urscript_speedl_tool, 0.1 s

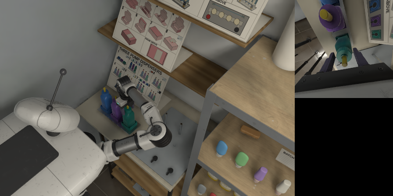R -120 1249 931, 1 100 0, 73 -1 68, 57. Base. Camera 1423, 0 78 63, 100 1 0

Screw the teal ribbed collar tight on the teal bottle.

speedl(in_tool([0.000, 0.000, 0.000, 0.00, 0.00, 0.00]), a=5)
rq_move(129)
set_base([0.000, 0.000, 0.00])
